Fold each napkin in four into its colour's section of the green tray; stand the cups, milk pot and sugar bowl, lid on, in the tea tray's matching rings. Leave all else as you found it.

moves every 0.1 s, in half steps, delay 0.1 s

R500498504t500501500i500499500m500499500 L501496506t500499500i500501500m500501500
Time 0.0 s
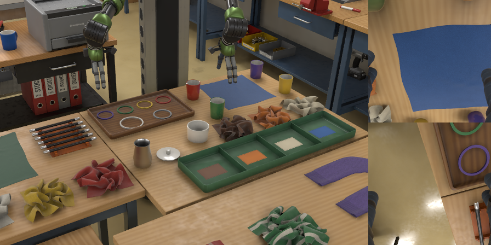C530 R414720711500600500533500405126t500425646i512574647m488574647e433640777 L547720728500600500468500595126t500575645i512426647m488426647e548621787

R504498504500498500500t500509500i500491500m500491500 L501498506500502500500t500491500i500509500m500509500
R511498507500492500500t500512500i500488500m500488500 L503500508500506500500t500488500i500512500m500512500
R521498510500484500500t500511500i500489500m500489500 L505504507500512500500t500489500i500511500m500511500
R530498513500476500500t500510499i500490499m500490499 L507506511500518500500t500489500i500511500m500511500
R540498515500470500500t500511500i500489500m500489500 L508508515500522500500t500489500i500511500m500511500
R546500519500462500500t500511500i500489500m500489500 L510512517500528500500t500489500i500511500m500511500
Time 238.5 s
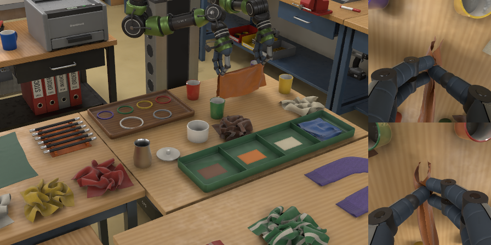C530 R541716724498600504448495585000t500492646i512504647m488504647e451676755 L588716752498600504556505417000t500507644i512497646m488495647e548670844

R471502548515500510500 L471500548517494510500
R471504548520500512500 L471504548520494512500
R476508537522500514500 L478508537523494511500
R486512522524500515500 L486512522524494513500
R496518504526500515500 L496518504526494515500
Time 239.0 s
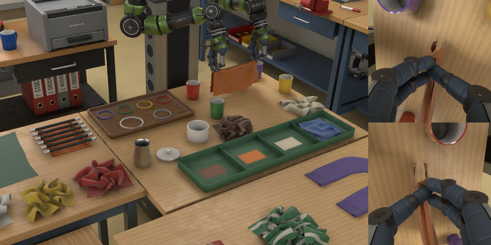C530 R536717733491598516450482584000t500492646i512504647m488504647e449676755 L582717761491598516559518421000t500507644i512497646m488495647e547669847

R503524494526500515500 L503524494526496515500
R509524487524500513500 L509526487524498513500
R510520485517500510500 L510522485519498510500
R507514487511500507500 L507512489
L503506494
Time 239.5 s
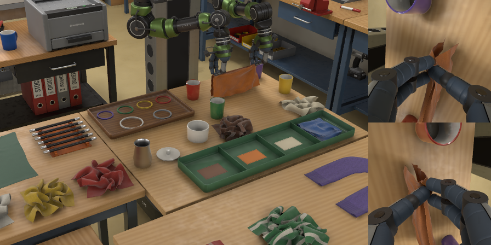C530 R536721732482594530452465580000t500492646i512504647m488504647e457677755 L583721760482594530558535426000t500507644i512497646m488495647e550673836

hold
hold
hold
hold
hold
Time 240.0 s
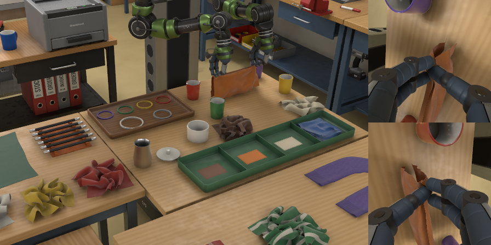C530 R537722731481593532453462580000t500492646i512504647m488504647e459677754 L583722760481593532558537428000t500507644i512497646m488495647e551674833

hold
hold
hold
hold
hold
hold
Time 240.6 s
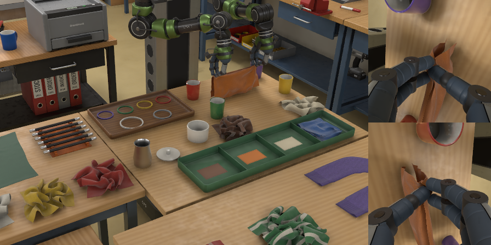C530 R537722731481593532453462580000t500492646i512504647m488504647e459677754 L583722759481593532558537428000t500507644i512497646m488495647e551674834

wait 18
R502502498502500502500 L500502498502500502500
R503508494506500503500 L503508494504500504500
R509516487511500507500 L508514485511500507500
R512522480515500508500 L512522480515500508500
R515528474517500510500 L515528474517500510500
R517532470520500512500 L519532470520500512500
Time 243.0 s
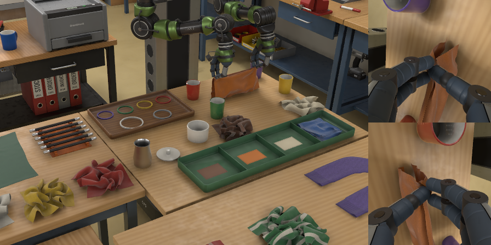C530 R538724730478590537454457578000t500492646i512504647m488504647e462678753 L584724758478591536557542429000t500507644i512497646m488495647e553675829

R518534466522500514500 L520534467522500514500
R520536465524500513500 L520534465524500513500
R520536465524500513500 L520534465524500513500
R520536465522500514500 L520534465524500513500
R518534466522500514500 L520534467522500514500
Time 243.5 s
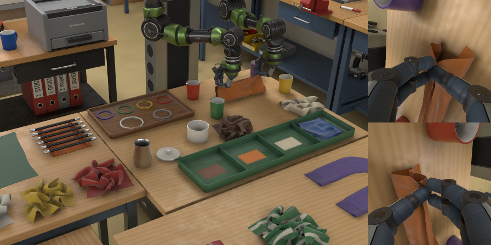C530 R542730724470581550458442570000t500492646i512504647m488504647e474678748 L588730751470582549552557437000t500507644i512497646m488495647e559678813

R518534468520500512500 L520536467520500514500
R518534468520500512500 L520536467520500512500
R520536465520500512500 L520534465520500512500
R520534465520500512500 L520534465519500510500
R520534465517500510500 L520534465517500510500
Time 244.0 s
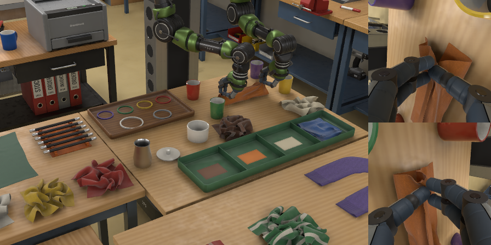C530 R545737718464571560464430561000t500492646i512504647m488504647e487675739 L592737746464571560547570446000t500507644i512497646m488495647e567677798

R518532468515500510500 L518532468517500510500
R517528472515500508500 L515528472515500508500
R514522478513500507500 L512522479511500507500
R508514483509500505500 L508514485509500505500
R503508492 L505508491
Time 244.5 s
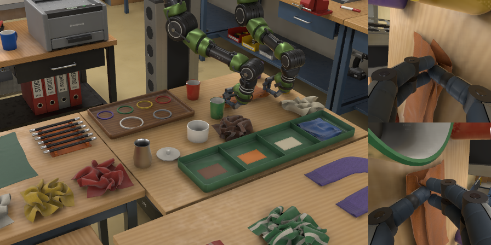C530 R549744711458559569470419551000t500492646i512504647m488504647e500669728 L596744739458559569541580456000t500507644i512497646m488495647e574673783

hold
R498500500
hold
hold
hold
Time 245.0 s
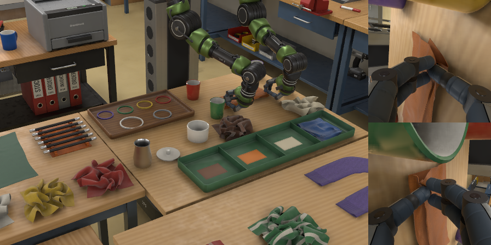C530 R550745710458557570471418549000t500492646i512504647m488504647e503667726 L597745737458557570540581458000t500507644i512497646m488495647e576672780

R498492502498500498500 L498490502496500498500
R498480502496500496500 L498480502494500497500
R495466507489500493500 L495466507489500493500
R493454511485500492500 L493454509487500491500
R490442515482500488500 L490442515483500490500
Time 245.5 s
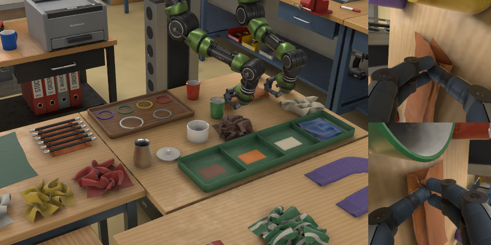C530 R550742710459561568469420552000t500492646i512504647m488504647e500669728 L596742738459561568542579454000t500507644i512497646m488495647e575673782

R488432518480500488500 L488432518480500488500
R486426520478500486500 L486426522478500486500
R485424524478500486500 L485424524478500486500
R481422528478500486500 L483422528478500486500
R478424533479500488500 L480424535478500486500
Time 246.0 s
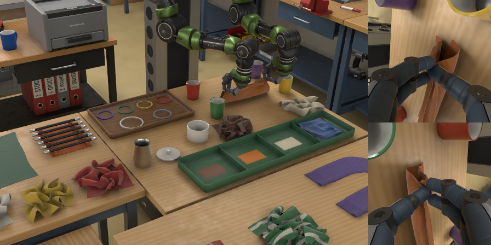C530 R548729713465573558462432563000t500492646i512504647m488504647e489674737 L594729741465574558548567444000t500507644i512497646m488495647e568677795

R476430537480500488500 L478430539479500488500
R475442541480500488500 L475440543480500488500
R471456548483500490500 L471456548483500490500
R468470552483500490500 L468470552485500490500
R463480559485500492500 L465482559485500492500
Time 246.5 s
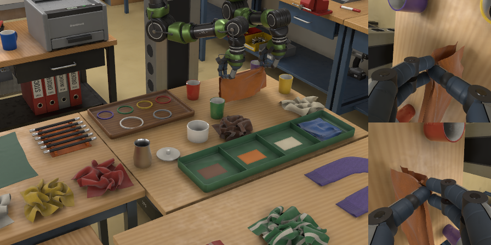C530 R544717720472584547457445572000t500492646i512504647m488504647e478677746 L590717748472584546553554435000t500507644i512497646m488495647e561678809

R459488563487500491500 L461488563487500491500
R458492567487500491500 L460492567487500491500
R458494569489500493500 L458494569489500491500
R458498567491500495500 L458498567491500493500
R459502565494500497500 L459500565493498495500
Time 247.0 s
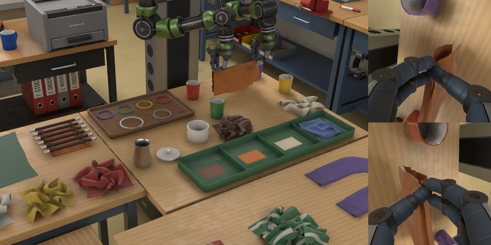C530 R536715733477589539454455577000t500492646i512504647m488504647e464678753 L583715761477589538556544430000t500507644i512497646m488495647e553676828

R463506559496500496500 L465504561496498496500
R468508552496500496500 L468508554496498498500
R473508541 L475508543498498498500
R480508533 L480508533
R488504520
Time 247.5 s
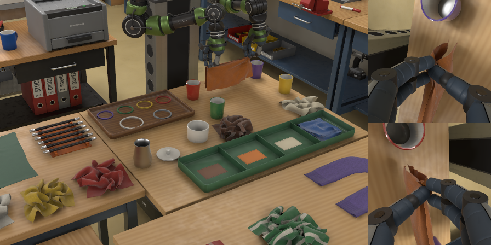C530 R529716743479591535453459578000t500492646i512504647m488504647e451677755 L576716771479591535558541430000t500507644i512497646m488495647e549671844

hold
hold
L498500502
hold
hold
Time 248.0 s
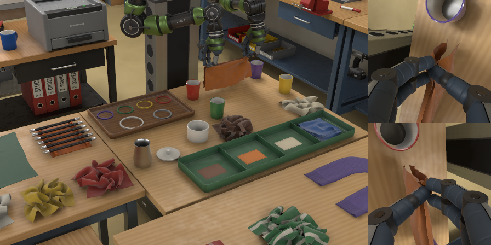C530 R529717745479591535453459578000t500492646i512504647m488504647e449676755 L575717773479591535559541430000t500507644i512497646m488495647e548669847

R500506498502500502500 L500506500502500502500
R502514496504500504500 L502512496504500504500
R505524489509500505500 L507522489509500505500
R508530485513500509500 L510528485513500509500
R512528480515500510500 L514530478515500508500
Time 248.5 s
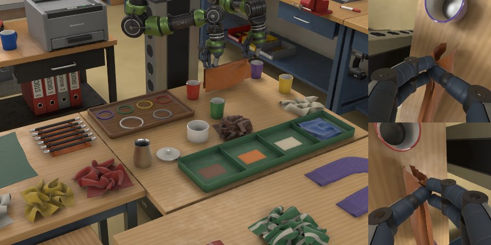C530 R529719744477590538454455577000t500492646i512504647m488504647e451676755 L575719772477590538558544431000t500507644i512497646m488495647e548670845

R515524476515500510500 L513524476515500510500
R515518474515500508500 L515518472515502508500
R517514472513500507500 L517514472513502509500
R518510468513500507500 L520510467513502509500
R520508465513500507500 L520508465511500509500
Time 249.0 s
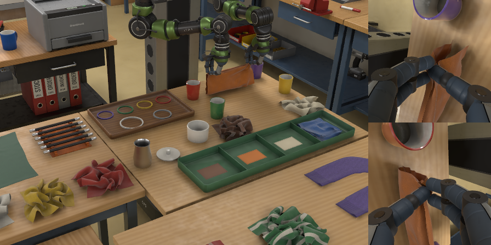C530 R532723740472583547457445572000t500492646i512504647m488504647e459677754 L578723767472584547554554436000t500507644i512497646m488495647e551674833

R522506461513500507500 L522506463511500509500
R522506461511500507500 L524506461511502507500
R520504465509498507500 L520504465511502507500
R515502472507500505500 L517502472
R508500483 L510500485504500504500
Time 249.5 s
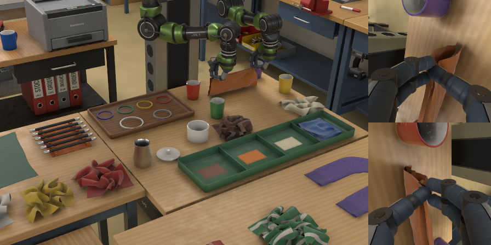C530 R536725732467578554460437567000t500492646i512504647m488504647e469678751 L583725760468578554550562440000t500507644i512497646m488495647e556677820

hold
L500498498
hold
hold
hold
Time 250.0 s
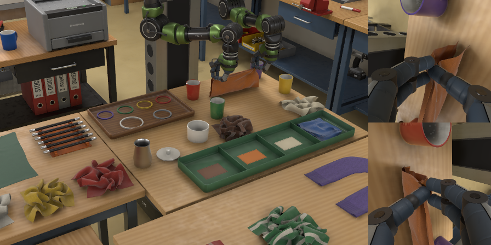C530 R537725731467577555461436566000t500492646i512504647m488504647e471678750 L584725759467577555550564441000t500507644i512497646m488495647e558678817

hold
hold
hold
hold
hold
R502500498502500502500 L500502500502500500500
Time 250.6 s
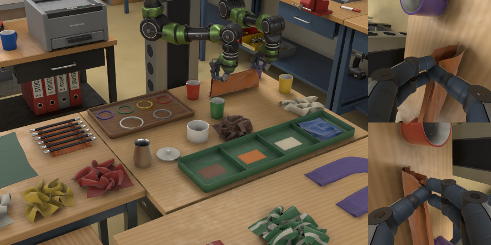C530 R537725731467577555461436566000t500492646i512504647m488504647e471678750 L584725759467577555550564441000t500507644i512497646m488495647e558678817

R504502496504500502500 L504506496
R507504489504500504500 L507510489504500502500
R508506485506500503500 L510512485506500503500
R512506479506500503500 L512514479509500505500
R513508474509500505500 L515514474509500505500
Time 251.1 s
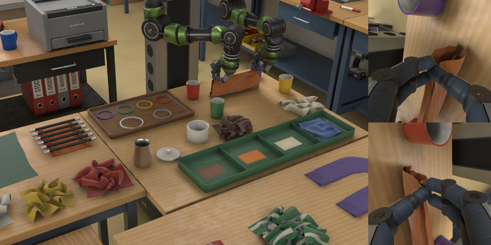C530 R538725729466575557462434565000t500492646i512504647m488504647e474678748 L585726757466575556549565442000t500507644i512497646m488495647e559678814

R517510472509500505500 L517514472509500505500
R517512472509500505500 L517512472509500505500
R519512470509500505500 L517510470509500505500
R519512470509500505500 L517510470509500505500
R517514470509500505500 L519510470509500505500
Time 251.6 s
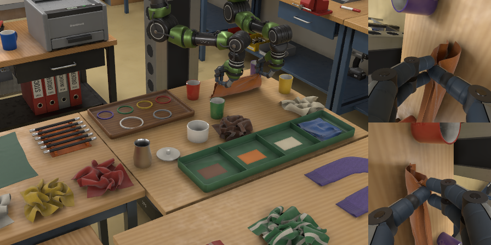C530 R541727724464571561464429561000t500492646i512504647m488504647e481677744 L588728752464571561547570446000t500507644i512497646m488495647e563678805

R517516470509500505500 L519512470509500505500
R515518470509500505500 L517514472507500505500
R515518472507500505500 L515516474507500505500
R513518476506500503500 L513516476506500503500
R512516479504500504500 L512514479506500503500
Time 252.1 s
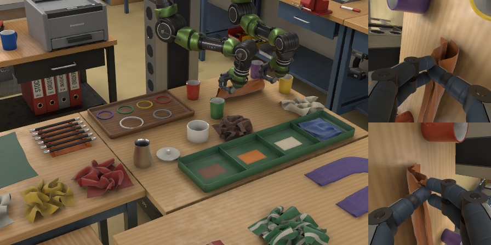C530 R545731718461564566467423555000t500492646i512504647m488504647e489674738 L592731746461565565544576451000t500507644i512497646m488495647e568677796

R508514485504500502500 L510512483
R507510487504500502500 L507510487502500502500
hold
hold
R500500500
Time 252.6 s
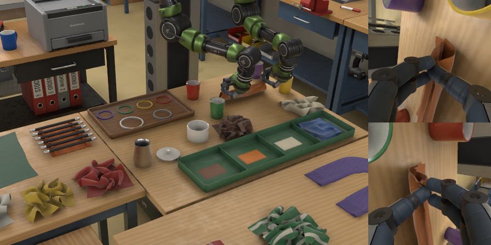C530 R547733714459561568469421553000t500492646i512504647m488504647e493672734 L594734742459562567542578454000t500507644i512497646m488495647e571675790

hold
hold
R500502498 L502502498
R503504494 L503504494
R507510487 L507508487
R508514483 L510512483
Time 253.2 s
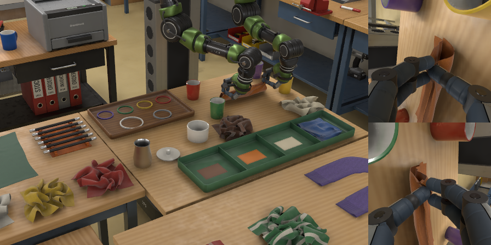C530 R548734714460561568469421553000t500492646i512504647m488504647e494672733 L594734742459562567542578454000t500507644i512497646m488495647e571675790

R510518481 L512514480500500500500
R512518479 L512516480
R510520481 L512518480
R510520481498500498500 L512520480
R510522483 L510520483498500498500
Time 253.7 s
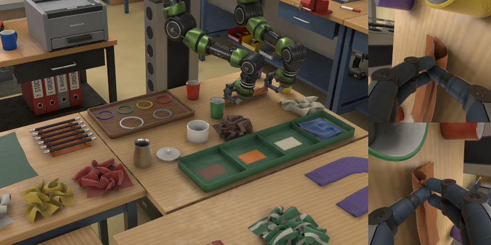C530 R550738709459561568469421552000t500492646i512504647m488504647e498670730 L597738737459562567542578454000t500507644i512497646m488495647e573674785

R510522483496500498500 L508522483
R510524485496500498500 L508522485496500496500
R508524485494500497500 L508524485496500496500
R507522487 L507520487
R503516492 L505516491
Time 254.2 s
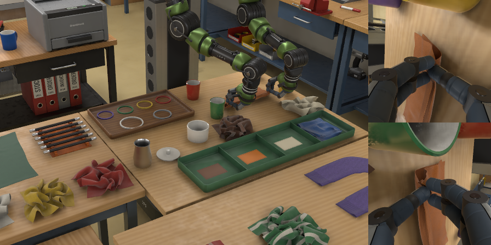C530 R552743706460563567468422554000t500492646i512504647m488504647e502668727 L599743734460563566543577453000t500507644i512497646m488495647e575672781

R502510496 L502510496498500498500
hold
hold
hold
hold
Rt500517491i500488494m500487493 Lt500487493i500509495m500511494
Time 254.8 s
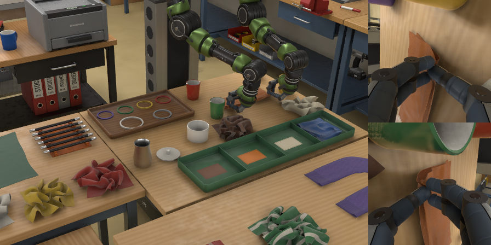C530 R553745705461564566467423555000t500492646i512504647m488504647e503667726 L599744733461564566544576452000t500507644i512497646m488495646e576672780

Rt500508495i500497497m500496496 Lt500496497i500501498m500503497
Rt500496499i500507499m500507499 Lt500506500i500491500m500493499
Rt500492500i500510500m500510500 Lt500509501i500488501m500490500
Rt500490500i500511500m500511500 Lt500510502i500488501m500489501
Rt500493501i500508501 Li500493501m500494501
Rt500498500i500503500m500503500 Lt500502501
hold
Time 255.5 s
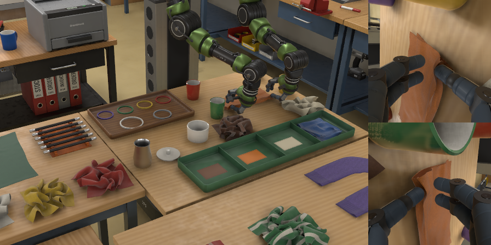C530 R553745705461564566467423555014t500484645i512515646m488515646e503667726 L599744733461564566544576452014t500516645i512485646m488485646e576672780

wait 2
R503492494498500498500 L503492494498500498500
R508486485494500497500 L508486485494500497500
R512474479487500493500 L512476479489500493500
R512468479483500490500 L514468478483500490500
R508462485476500487500 L508460485478498484500
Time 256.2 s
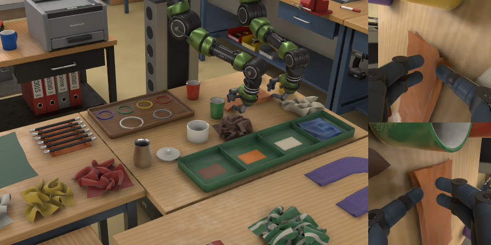C530 R554742702462567563466426558014t500484646i512515646m488515647e502667726 L601742730462568563545573449014t500516646i512485647m488485646e576672779

R503458494472498483500 L503454494474498481500
R500456500470498481500 L500452500469496479500
R496456502470500481500 L498454502469496479500
R496458502470500481500 L496460504469494479500
R496462502472500483500 L496468502473494479500
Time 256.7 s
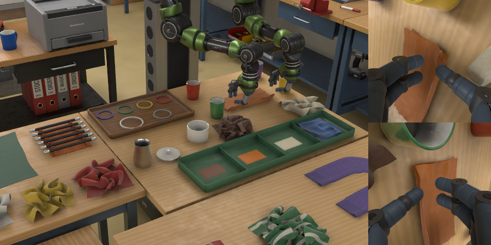C530 R555735701471582549458443571014t500484646i512515646m488515647e494672733 L602734729471583548555556437014t500516646i512485647m488485646e571675789

R498474502480500488500 L498480502482494484500
L498488502
R498494500
hold
hold
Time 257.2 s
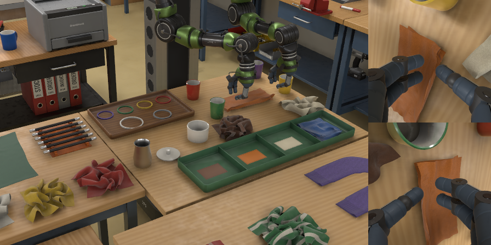C530 R555731701476589539454454576014t500484646i512515646m488515647e488675738 L602731729477589539561544434014t500516646i512485647m488485646e567677797

R498498502
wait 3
R498500502
hold
hold
R494490503496500496500t500491500i500508500m500508500 L495494507493492495500t500508500i500492500m500492500
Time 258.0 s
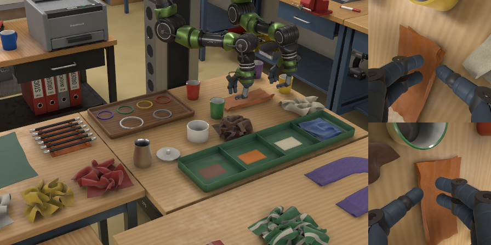C530 R555731701476589540455454576014t500484646i512515646m488515647e488675739 L602731729477589539561544434014t500516646i512485647m488485646e567677797

R490480501489502495500t500484500i500516500m500516500 L491490511488484487500t500517500i500483500m500483500
R482472500485502492500 L484486520484478482500t500524500i500476500m500476500
R476468501485502492500i500510500m500510500 L479484525482474480500t500527500i500472500m500472500
R470468502485502492500 L475486529481474478500t500528500i500471500m500471500
R468470500485502492500 L475488531481474478500t500527500i500473500m500474500
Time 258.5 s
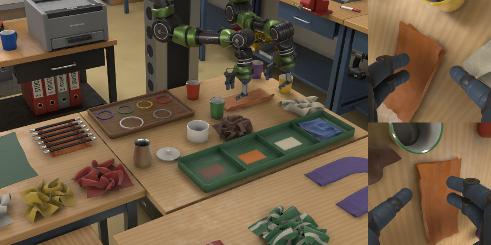C530 R553728701480592534454460579044t500469646i512530646m488530647e483676741 L600730731480593530570535438058t500538646i512463647m488464647e564678804

R466474498485502494500 L475490529483474478500t500519499m500481499
R464476498485502492500 L475492527484474480500t500510499i500490499m500490499
R464478498485504494500 L477494523484472482500
R464480500487504493500 L478498519486470484500
R464480498487504493500 L477500513488466487500m500499500
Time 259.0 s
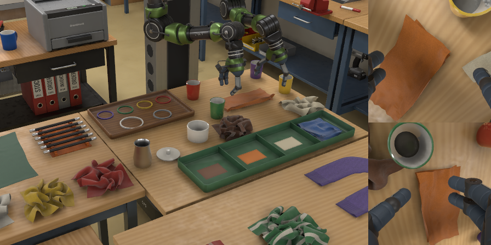C530 R548723700485595525453470583046t500468646i512531646m488531647e475677747 L596728735489598517583518448110t500564646i512437647m488437646e558677818

R462482498487504493500 L475502509491464489500
R458482499489504495500 L474504505493464493500
R458484501489506495500 L472506503493464493500
R456484501489506495500 L470510502493464493500
R456486501489504495500 L468510500493462493500
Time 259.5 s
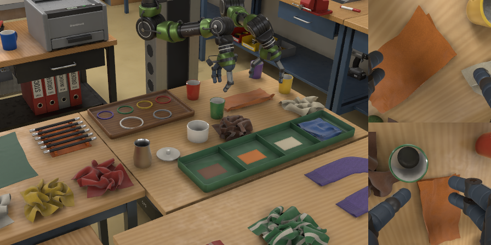C530 R540719699490598517455480587046t500468646i512531646m488531647e467678752 L591728737495600507595507470111t500565646i512436647m488436646e558677823

R458488503489504493500 L468512498493462493500
R460490501489504493500 L467512496493462493500
R462492502489506495500 L469512494495462495500
R464494502489506495500 L469512492495464495500
R468496502492506497500 L469512490498462496500
